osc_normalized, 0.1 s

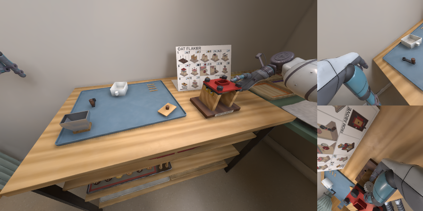R 757 -471 116, -17 98 -3, 18 1 -98, 26, tips 21 26 153, 22 90 155, 9 54 93. L 721 559 212, 0 0 -100, -100 0 0, 83, tips 22 12 153, 21 -129 153, 8 -54 93. Camera 264 -9 399, 78 -8 -62, -11 -99 0

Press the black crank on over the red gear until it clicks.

[0.005, -0.013, 0.000, 0.000, 0.000, 0.000, 0.56, 0.000, 0.000, 0.000, 0.000, 0.000, 0.000, 0.000, 0.000, 0.000, 0.000, 0.000, 0.000, 0.000, 0.000, 0.000, -0.39, -0.001, -0.017, 0.002, 0.001, 0.010, 0.000, 0.000, 0.000, 0.000]
